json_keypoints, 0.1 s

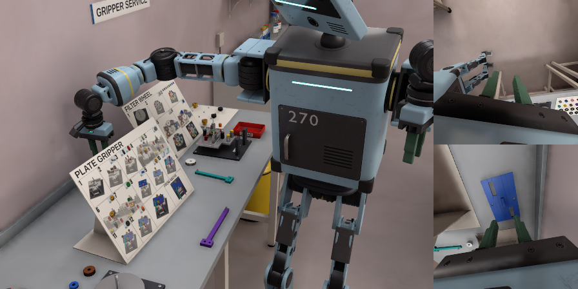R 296 -710 138, -12 -2 -99, 18 -98 0, 35. L 351 270 392, 0 1 -100, 97 -24 -1, 32. Base. Camera 1277 288 828, -79 -43 -44, -47 88 -1
{"right": {"points": [310.6, -707.2, 256.6, 291.1, -683.0, 137.5, 300.8, -736.7, 137.5]}, "left": {"points": [351.0, 269.2, 511.8, 375.9, 263.6, 391.7, 325.2, 276.4, 392.0]}, "base": [0.0, 0.0, 0.000]}

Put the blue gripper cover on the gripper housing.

{"right": {"points": [310.2, -707.1, 250.6, 291.1, -683.0, 131.5, 300.8, -736.7, 131.6]}, "left": {"points": [350.9, 269.3, 512.1, 375.8, 263.7, 391.9, 325.0, 276.5, 392.2]}}
